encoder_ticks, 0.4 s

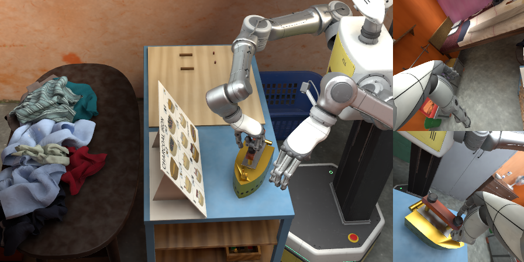R joints 104 0 -74 57 136 -88 -86, 483 253 176, -1 0 -100, -96 29 1, 24, tips 14 25 134, 17 82 136, 7 47 80, -11 43 71. L joints 53 117 -24 109 92 -91 57, 459 601 468, 0 0 -100, -77 -64 0, 104, tips 9 10 133, 25 -112 135, 7 -113 135, -11 -113 131. Torso joints 631. Base. Camera 797 1433 1446, -8 -70 -71, -100 8 3
3228,2051,1210,2698,3594,1048,1068,24,14,25,134,17,82,136,7,47,80,-11,43,71,2652,3383,1776,3288,3092,1017,2694,104,9,10,133,25,-112,135,7,-113,135,-11,-113,131,631,0,0,2048

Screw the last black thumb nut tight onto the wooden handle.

3238,2015,1221,2647,3585,1037,1062,21,14,24,134,16,75,135,7,47,80,-11,43,71,2652,3381,1780,3290,3091,1013,2696,104,9,10,133,25,-112,135,7,-113,135,-11,-113,131,631,0,0,2048
